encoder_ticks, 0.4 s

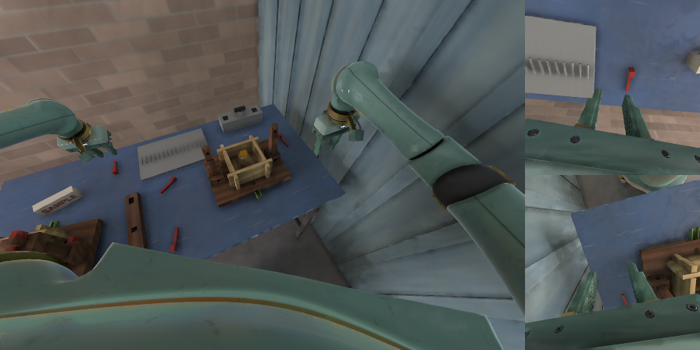R joints 67 19 -58 82 109 -133 66, 521 -119 197, 0 0 -100, -57 82 0, 45. L joints 58 82 -74 82 92 -67 54, 426 627 137, 22 22 -95, -50 86 8, 31. Torso joints 391. Base. Camera 118 12 614, 54 9 -84, 17 -99 0
2806,2269,1386,2982,3289,529,2797,45,2713,2984,1207,2977,3091,1282,2661,31,391,0,0,2048

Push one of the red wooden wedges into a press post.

2806,2269,1386,2982,3290,529,2797,45,2623,2916,1191,2766,3136,1483,2551,31,391,0,0,2048
